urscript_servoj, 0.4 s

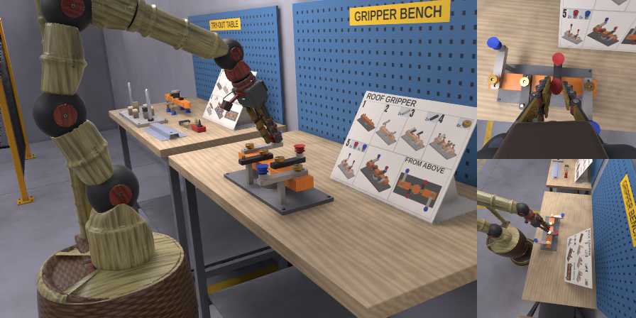R joints -7 -23 27 112 -1 37 1, 516 55 185, 45 4 -89, 11 -99 1, 25. Torso joints 76. Base. Camera -117 -1114 521, 39 88 -29, 90 -43 -8
servoj([-0.1158, -0.3959, 0.4633, 1.9493, -0.0176, 0.6514, 0.0164])
rq_move(207)
set_torso([0.076])
set_base([0.000, 0.000, 0.0000])

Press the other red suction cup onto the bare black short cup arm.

servoj([-0.2908, -0.4587, 0.4738, 2.0241, 0.0181, 0.6401, -0.0253])
rq_move(217)
